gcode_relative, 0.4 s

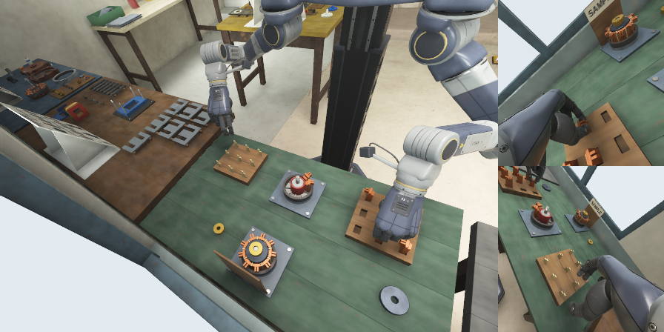R 345 -295 929, 0 0 -100, 87 50 0, 52, tips 15 14 124, 24 81 126, 6 80 125, -10 40 66, -21 39 59. L 471 238 861, 0 0 -100, -100 0 0, 0, tips 15 -35 124, 16 -55 125, 7 -44 66, -10 -40 59, -21 -39 53. Base. Camera 780 165 1441, -46 -45 -77, -53 83 -17

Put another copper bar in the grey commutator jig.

T1 G91 G1 X0.0 Y0.0 Z0.0 A0.0 B0.0 C0.0 S51.6
T2 G91 G1 X0.2 Y0.4 Z39.1 A-0.2 B0.0 C-8.7 S0.5
T2 M100 (thumb) 0.2 0.3 -0.5
T2 M100 (index) 0.5 1.5 -0.5
T2 M100 (middle) 0.0 -0.6 -1.8
T2 M100 (ring) 0.1 -1.1 -2.2
T2 M100 (little) -0.3 -1.0 -0.8
